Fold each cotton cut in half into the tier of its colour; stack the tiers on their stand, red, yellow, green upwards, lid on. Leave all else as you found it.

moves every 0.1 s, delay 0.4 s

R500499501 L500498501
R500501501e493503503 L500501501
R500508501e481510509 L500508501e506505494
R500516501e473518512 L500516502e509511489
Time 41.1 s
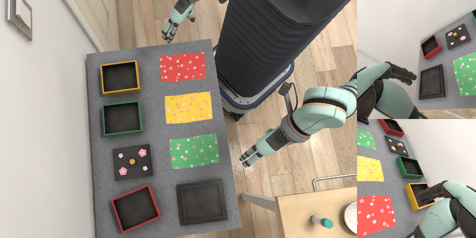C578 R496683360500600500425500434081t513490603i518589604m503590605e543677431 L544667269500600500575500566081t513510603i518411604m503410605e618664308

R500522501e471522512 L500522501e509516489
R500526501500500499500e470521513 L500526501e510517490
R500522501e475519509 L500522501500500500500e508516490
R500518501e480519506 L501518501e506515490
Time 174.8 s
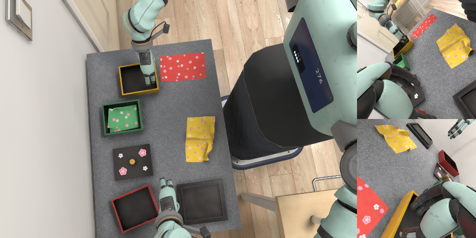C578 R470713336500600500506500400032t513517604i518562606m503562605e513661415 L489695239500600500526500403051t512493604i518429605m503429605e560652189

R504497490 L519501516500503500500t500496500i500503500
R505498487500501500500 L519501516501503500500t500499500i500501500m500502500
R508497484 L518501515501504499500t501500500
R510497482500501500500m500501500 L516502514500504499500t500501500m501500500
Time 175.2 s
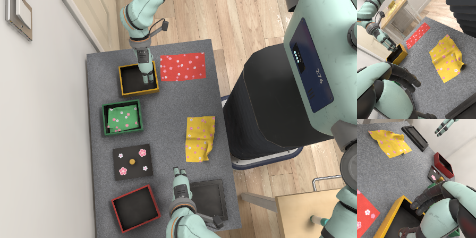C578 R470708335500600499505499400033t513516604i518562606m503562605e511658415 L498696246499600500520500402047t513490604i518431605m503430605e564652188

R512498480 L515502514500503500500t500501500m500501500
R512498479500501500500 L515502514500503500500
R514498477 L515503514500504500500t500495500i500503500m500502500
R516498476499501500500t500499500i500501500 L515504514500504500500t500498500i500502500m500502500
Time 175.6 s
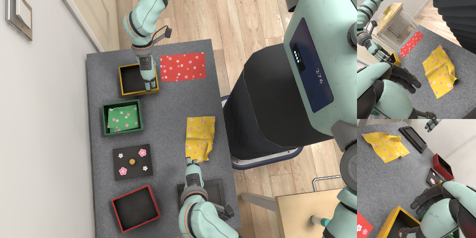C578 R472708328500600499503499400033t513516604i518562606m503562605e509659413 L506697253500600500515500401044t513489604i518432605m503432605e566653187

R517498476 L513503513500503500500t500496500i500503500
R517498476500501501500 L512503513501503500500t500499500i500501500m500502500
R517498475 L511503512501504500500t500496500i500502500
R517498475500501500500 L511504511500504500500t500501500i500500501m500501500
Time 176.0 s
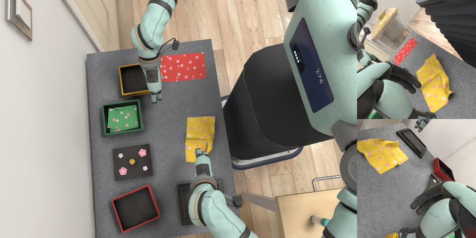C578 R478707318501600500502500400034t513516604i518562606m503563605e507661408 L512699259500600500510500400042t513488604i518433605m503433605e567655188

R517498476 L511505511500503500500t499500500i500501500m500501500
R517498476499501500500 L510505511500503500500
R518499477 L509505510500504500500t500499500m500501500
R517499479500501500500m500501500 L509506510500504500500m500501500
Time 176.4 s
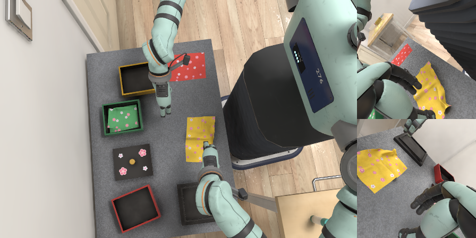C578 R485707307500600500500500400035t512516604i518563606m503563605e505664401 L517701264499600501504501400037t513485604i518435605m504435605e567658189

R515498481500501500500 L507507510
R514498482 L505507511
R513500485500501500500 L503509513e497515509
R513503488 L501512514
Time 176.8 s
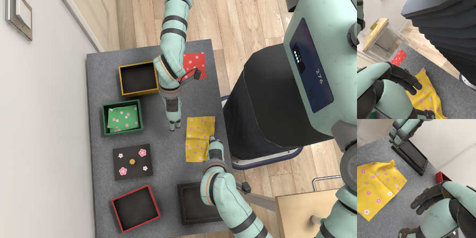C578 R492707296500600499499499400035t512516604i518563606m503563605e503667392 L522704269500600501499501400037t512486604i518436605m504436605e566660190

R512508488 L499513515
R510514489 L497513516
R509516491 L497513515500500500500
R509514493 L497511513
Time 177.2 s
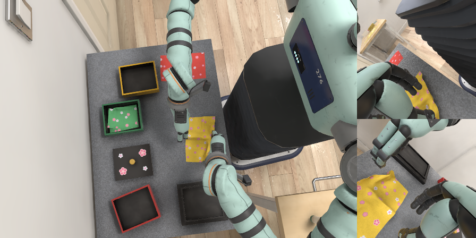C578 R498708288500600500497500400035t512516604i518563606m503564605e502670385 L523708274500600501498501400036t513485604i518436605m504436605e565665193

R506510495 L498507509
R504506497 L499504505
hold
hold
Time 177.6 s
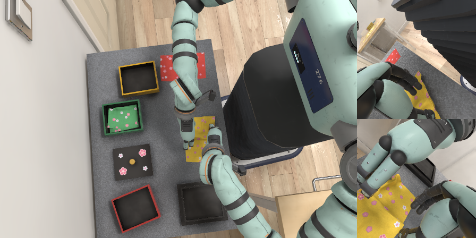C578 R503715283500600500497500400035t512516604i518563606m503564605e505675379 L522716281500600501498501400036t513485604i518436605m504436605e562673200

hold
R501501500 L501502501
R501504500 L501505501
R501505500 L500505500
R500505500 L500505500
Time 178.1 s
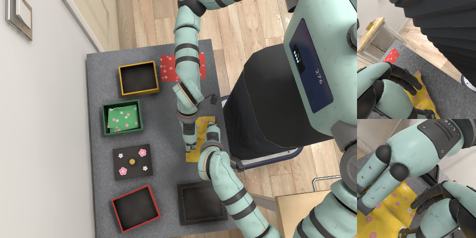C578 R504717282500600500497500400035t512516604i518563606m503564605e506676378 L521717282500600501498501400036t513485604i518436605m504436605e562674201

R500505500 L500505501
R501504500 L500504501
R501502501 L500502500
R501500501
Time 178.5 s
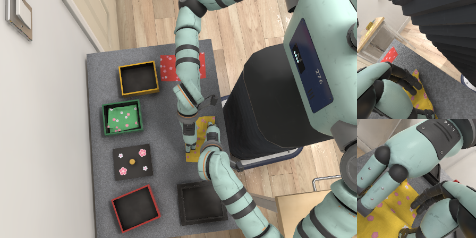C578 R504719282500600500497500400035t512516604i518563606m503564605e506677378 L521719282500600501498501400036t513485604i518436605m504436605e562675201

L501499501
hold
hold
hold
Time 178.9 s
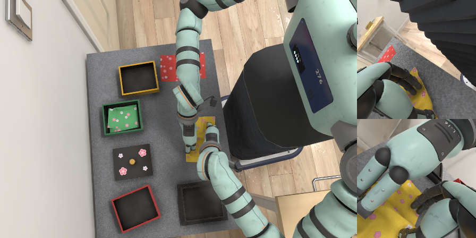C578 R503721282500600500497500400035t512516604i518563606m503564605e507678378 L521721282500600501498501400036t513485604i518436605m504436605e563676202

hold
R501500500 L501500500
hold
R501500501 L501500501
R501501501 L501501501
hold
L500501500
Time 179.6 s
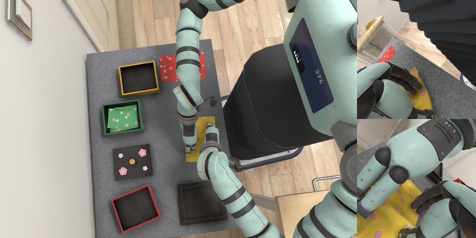C578 R504722282500600500497500400035t512516604i518563606m503564605e507678378 L521722282500600501498501400036t513485604i518436605m504436605e563676202

Rt501499500
hold
hold
Rt501502500i500498500m500499500 Lt500497500i500501500m500501500
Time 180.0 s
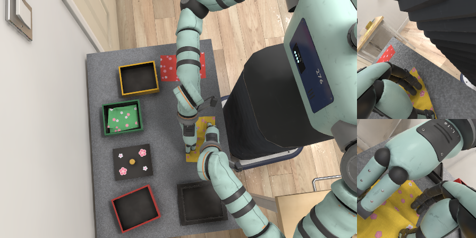C578 R504722282500600499497499400035t512515604i518563606m503564605e507678378 L521722282500600501498501400036t513485604i518436605m504436605e563676202

Rt501507499i500495499m500498499 Lt500492499i500504500m500502500
Rt501509499i500493499m500497500 L501500500t501488498i500507499m500504499
Lt501487498i500508499
R500500501t501510499i500492499m500497500 Lt501489498i500508499m500505499
Rt500507499m500496500 Lt500496499i500506499
Rt500503500i500497500 Lt499500501i500503500
R501501501t500499500 L500500501t499503501m500501501
Rt500497501 L500500501t499504501
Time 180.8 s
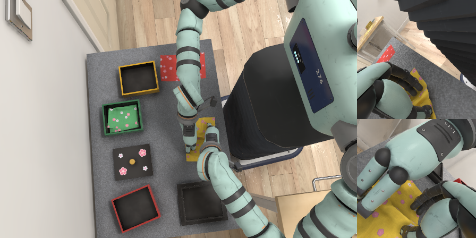C578 R504722282500600499497499400027t513521604i518560605m503562605e507678378 L521722282500600501498501400023t514476603i518440605m504439604e563676202

Li500500501m500501501
R500501501500500500500t500498501i500501500 L501501500i500499501
Rt500496500i500503500m500498500 Lt500504501i500497501m500499501
Rt499494501i500504501m500499500 L500501500t500505501i500496500m500498500
Ri500504501 L500500500t500506501i500495500m500497500
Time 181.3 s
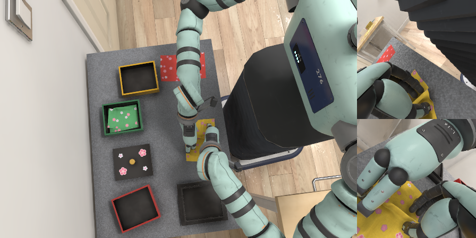C578 R504722281500600499497499400019t513526604i518554605m503560605e507679378 L521722282500600501498501400018t513474603i518445605m504443605e563676202

Rt499494501
Rt499493501i500504500 Lt500506501i500496501
R500500502t499494501i500503500m500498500 Lt499505501i500498501m500500501
Rt499494501 L501501500t499505501
R501501501t500499500m501500500 Lt500501500i500499500m500499500
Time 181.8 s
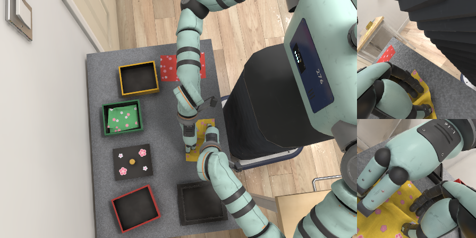C578 R504722281500600499497499400022t513524604i518557605m503560605e507679378 L521722282500600501498501400022t513477604i518443605m504441605e563676202

Rt500505500i500496500m500499500 Lt500494499i500503499m500501499
Rt501510498i500493499m500498499 L501500500t501489498i500506499m500503499
Rt501513497i500491498m500497499 Lt501487497i500508498m500504499
Rm500496499 L500500501t501489497
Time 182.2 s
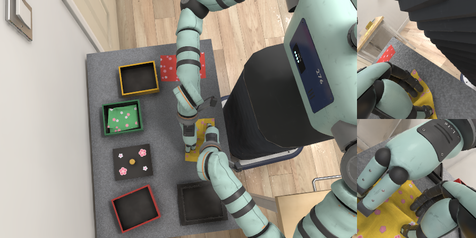C578 R504722281500600499497499400025t513522604i518559605m503558605e507678378 L521722282500600501498501400025t513479604i518442605m504441605e563676202

Rt501507499i500498500m500498500 Lt500495499i500504499m500502500
Rt500499501i500501501 Lt500502501i500499501
Rt499496502i500502501 Lt499505502m500500501
Rt499496501 Li500498501m500501501
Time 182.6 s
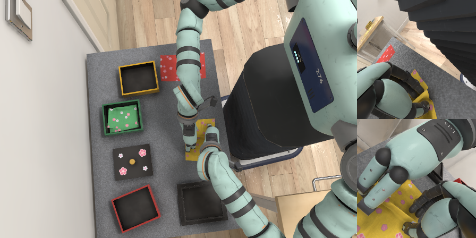C578 R504722282500600499497499400013t513529603i518552604m503557604e507678378 L521722282500600500498500400011t514469602i518447604m504444604e563676202

Rm500499501 Li500498501
Rt500496501i500502501 Lt500503501
hold
R500500501t500497501i500502501
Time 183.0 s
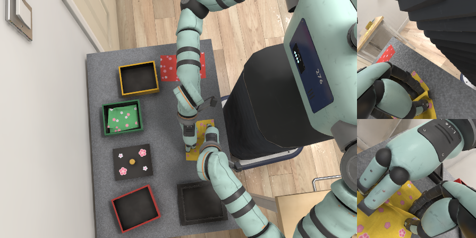C578 R504722282500600499497499400009t513531603i518551604m503555604e508679378 L521722282500600501498501400010t513469603i518448604m504444604e563676202

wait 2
Rt500497500 Lt500502500
Rt500499501i500499500m500496500 Lt500501501i500501501m500504501
Rt500502500i500498500m500499500 Lt500498500i500501500m500501500
Rt501508498i500495499m500497499 Lt500493498i500504499m500503499
Rt501513496i500492497m500496498 Lt501487496i500508497m500505498
Lt501488496
Rm500497499
Ri499497499
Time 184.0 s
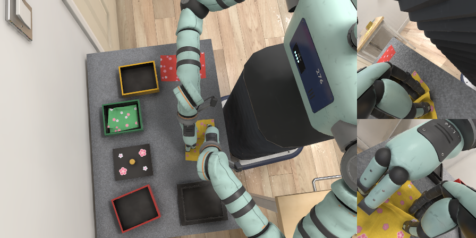C578 R504722281500600499498499400013t513528604i518552605m503554605e507678378 L521722282500600501498501400013t513473604i518448605m504445606e563676202

R501499501m500498500
L501500501i499504499m500501500
R501500500i500496499 Lm500501500
Rt501505498m500499500
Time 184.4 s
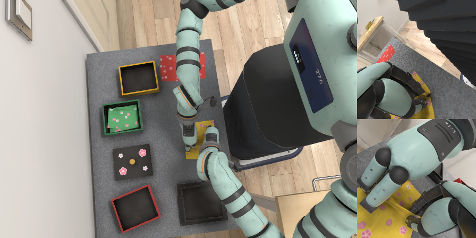C578 R503722282500600499497499400000t514536602i518547603m503551603e508679378 L521722282500600501498501400000t513464602i518453604m504449604e563676202

Ri500496499 Lt501494498m500501500
Li500505499m500501500
Rt501506498m500499500
Ri500496499 Lm500501500
Ri500495499 Lt501493498m500501500
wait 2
Rt501507498m500499500 Lt501492497i499506498m500501499
hold
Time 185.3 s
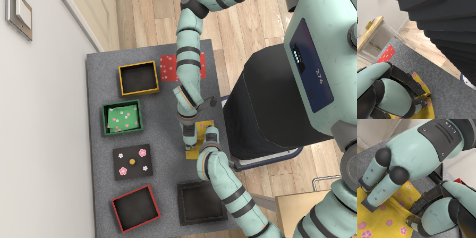C578 R504722282500600499497499400000t513536602i517547604m503548604e508679378 L521722282500600501498501400000t513464602i518453604m504451604e563676202

Lm500502500
Rt501508497i500494498m500499500 Li500506498m500501500
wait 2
R501499501 L501499500
R501497501 L501497500
R501493501 L500493501
R502489500m500499500 L500489501m500501500
R502487500 L500487500
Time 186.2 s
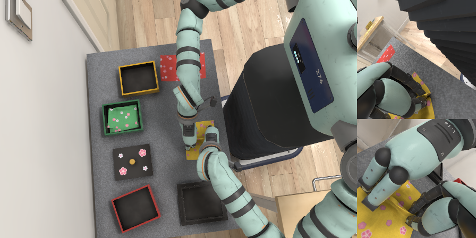C578 R503722282500600499497499400000t513536603i518547604m503547604e508679378 L521722282500600501498501400000t513464603i518453604m504453604e563676202

R501486500501500500500 L500485500
R501485500 L500484500
R501485501 L500485500t502492497
R501484501 L501485501
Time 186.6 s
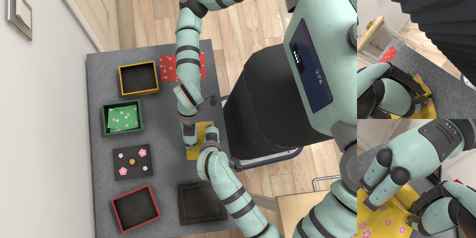C578 R504720282500600499497499400000t513537602i518547604m503547604e507678378 L521720282500600501498501400000t512464602i518453605m504453604e562675202

R501484501 L501485501
R501484500 L501485500
R501484500 L501485500
R501484501 L500485501
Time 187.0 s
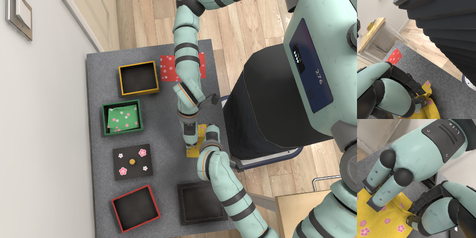C578 R504714282500600500497500400000t513537602i518547604m503546604e504675378 L520714282500600501498501400000t513464602i518453605m504453604e560671200

R501485501 L501485502
R500485501 L501486501
R500485501 L501486500
R501486501 L501487501500501499500
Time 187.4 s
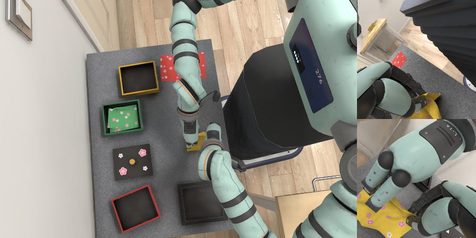C578 R504707282500600500497500400000t513537602i518547604m503546604e502671377 L520707282500600500498500400000t513464603i518453605m504453604e558668198

R502489500 L501488501
R501492500 L501491501
R501494500 L500494501
hold
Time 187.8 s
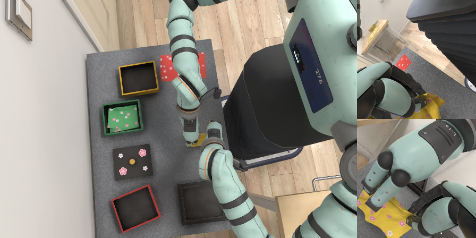C578 R504701282500600500497500400000t513537602i518547604m503546604e499668377 L520701282500600501498501400000t513464603i518453605m504453604e556664197

L501498501
hold
hold
hold
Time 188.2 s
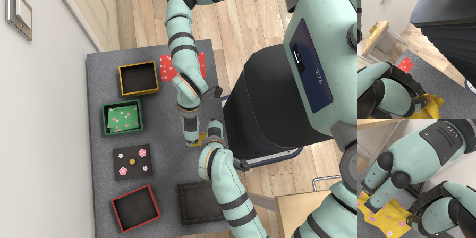C578 R504697281500600500497500400000t513537602i518547604m503546604e498665376 L520698282500600500497500400000t513464603i518453605m504453604e554662197

hold
R499499502 L500499501
R497499504 L498499502
R494498506 L494498504500499501500
R491498507500499500500 L491497506
R489498509 L489497507500499500500e491504509
R487498510500499500500 L488497508500499500500
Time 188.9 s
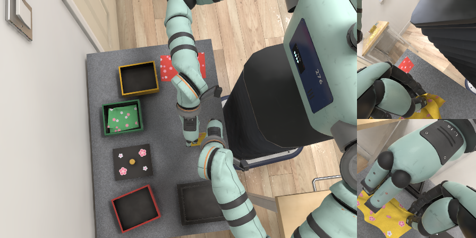C578 R503698282500600500497500400000t513537602i518547604m503546604e498665377 L520698283501600501497501400000t513464603i518453605m504453604e553662197

R487498510 L488498508500499501500
R488498509500499500500 L488498507500498501500
R488498508500498500500 L488497507
R488498508 L488498508500499500500
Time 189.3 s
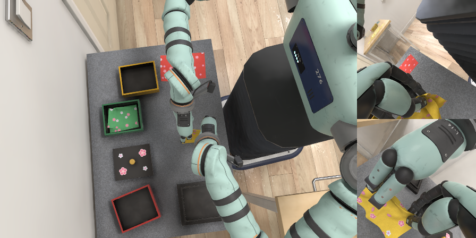C578 R499697285500600500498500400000t513537602i518547604m503546604e497664380 L515697285500600501499501400000t513464603i518453605m504453604e551663200

R488498508500499501500 L488498509500499500500
R488499508 L488497509
R488498508500499500500 L488498508500498501500
R488498508500498500500 L487498507
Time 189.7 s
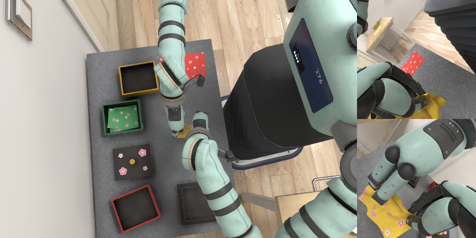C578 R493697289501600500501500400000t513537602i518547604m503546604e497662384 L510697288500600501500501400000t513464603i518453605m504453604e546663203

R487498507 L488498508500499500500
R487498506500499500500 L489498508500498500500
R488498506500499500500 L489498508
R488498507500499501500 L488499507500499501500
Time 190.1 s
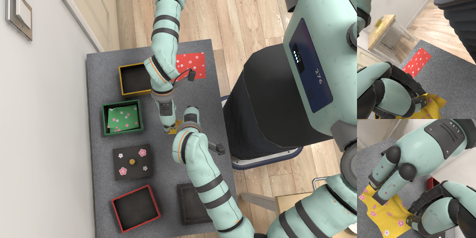C578 R487697293500600500502500400000t513537602i518547604m503546604e497661387 L504696292500600501503501400000t513464603i518453605m504453604e542663208

R488498507500498501500 L488499507500499501500
R488499507 L488499507500498500500
R488499506500499500500e501502499 L489499508500498500500
R488499506500499500500 L489498508
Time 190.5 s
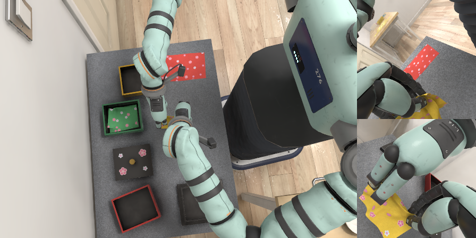C578 R481697295500600500504500400000t513537602i518547604m503546604e497660388 L498696295500600501504501400000t513464603i518453605m504453604e537662212

R488498506500498500500 L488498507500499501500
R488498506 L487499506500498501500
R488498505500499500500 L487499507500498501500
R489498505500499501500 L488498507500498500500
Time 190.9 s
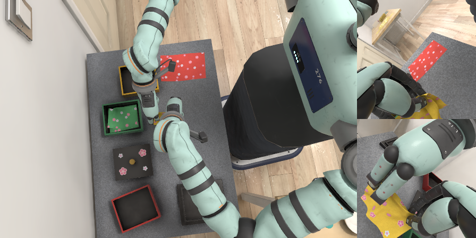C578 R475697298500600500507500400000t513537602i518547604m503546604e497659389 L492696299500600500507500400000t513464603i518453605m504453604e534662216

R489498506500498501500 L488498507500498500500
R489499506 L488498506
R488500505500499500500 L488499505500498501500
R488501505500498500500 L488501505
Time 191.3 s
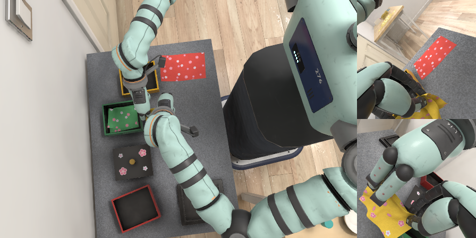C578 R469697301501600500509500400000t513537602i518547604m503546604e497658389 L486697302500600500509500400000t513464603i518453605m504453604e531661221

R488503504500498500500 L488503505500498501500
R487504503500498500500 L487504504500497501500
R487505504501498501500 L487504505
R489506505501498501500 L488505505500498500500
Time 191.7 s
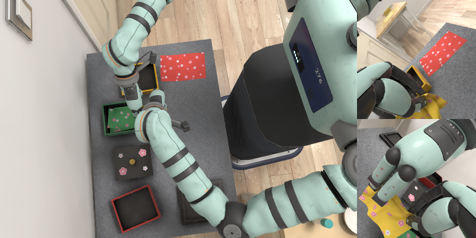C578 R463697304500600500511500401000t513537602i518547604m503546604e496658389 L480697305500600500512500401000t513464603i518453605m504453604e528660226

R490505506 L490506506
R492505507 L492506508
R494506508 L495506509
R496507509 L497506511
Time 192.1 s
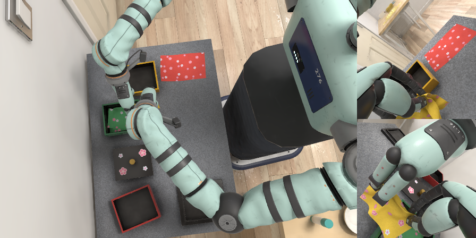C578 R457700306500600500515500401000t513537602i518547604m503546604e496658386 L474699307500600500515500401000t513464603i518453605m504453604e526660231

R498507511 L498507512
R500508513 L499508512
R501508513 L501508512
R501507513 L501507512
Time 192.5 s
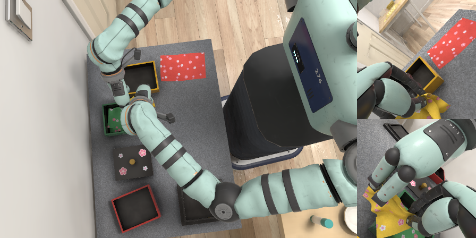C578 R454703309500600500516500401000t513537602i518547604m503546604e496659385 L470703311500600500516500401000t513464603i518453605m504453604e524661237

R501507513 L501506513
R500506514 L500505513
R499504514 L499504513
R499503514 L499503514
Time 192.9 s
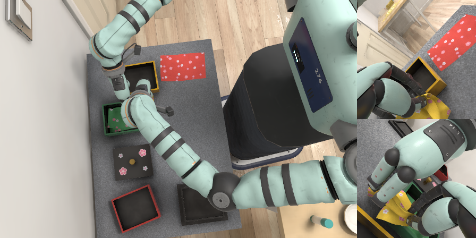C578 R453707315500600500516500401000t513537602i518547604m503546604e498661389 L469707316500600500516500401000t513464603i518453605m504453604e523662242

R499502514 L499502513
R499502514500499500500 L499502513
R499502513 L500501514
R499501513 L500500514
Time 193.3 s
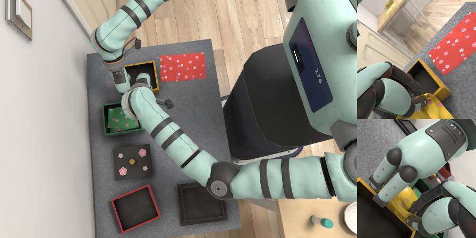C578 R452710321500600500516500401000t513537602i518547604m503546604e499662392 L468710323500600500516500401000t513464603i518453605m504453604e523663249

R499500513 L500500512
R499499511 L500499510
R500499507 L500498507
R501499504 L500498503
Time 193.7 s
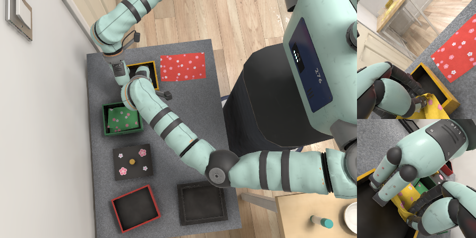C578 R451712327500600500516500401000t513537602i518547604m503546604e501662395 L468712329500600500516500401000t513464603i518453605m504453604e522662256

L501498501
hold
hold
hold
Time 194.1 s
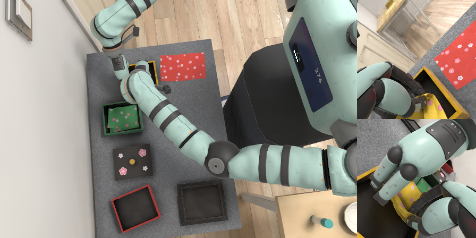C578 R451713332500600500516500401000t513537602i518547604m503546604e502662398 L467712333500600500516500401000t513464603i518453605m504453604e522661261

hold
R501498499 L502498498
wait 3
R501498501 L502498501
R501498503 L502498503
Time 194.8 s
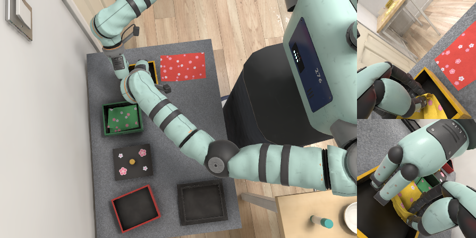C578 R451713332500600500516500401000t513537602i518547604m503546604e502662398 L467712334500600500516500401000t513464603i518453605m504453604e522661261

R501498505 L502499505
R501498507 L502499507
R500499508 L502499509e498495508
R500499508 L503500509e498493508
R500499507500501500500 L502500508e499494509
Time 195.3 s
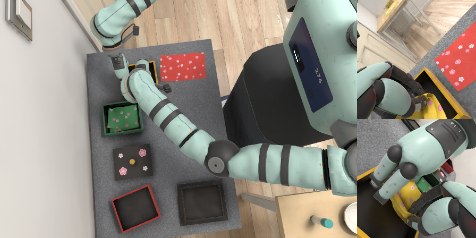C578 R451713333500600500516500401000t513537602i518547604m503546604e502662399 L467712334500600500516500401000t513464603i518453605m504453604e522661262

R501498506 L502499507e500495509
R501499505 L503500505501500500500e500496507
R501499503 L502500503e500496506
R501500501 L502501502e500497505
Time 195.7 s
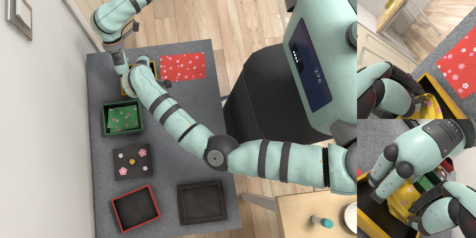C578 R450713337500600500516500401000t513537602i518547604m503546604e503662401 L467713339500600500516500401000t513464603i518453605m504453604e521658266

R501501500 L502501501e500498504
R501502498 L502502498e500498502
R501503497 L502503497e500499500
R502503496 L503503496e500500499
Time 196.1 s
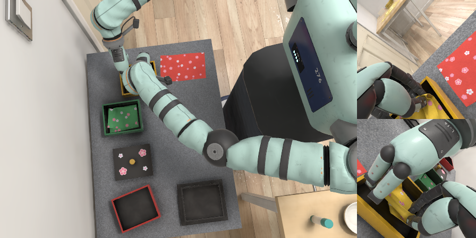C578 R450713339500600500515500401000t513537602i518547604m503546604e504662402 L468714341500600501516501401000t512464603i518453605m504453604e521657268

R502503496 L503503495e500500499
R501502497 L502501496e500498500
R501501498 L502500497e500498500
Le500499501
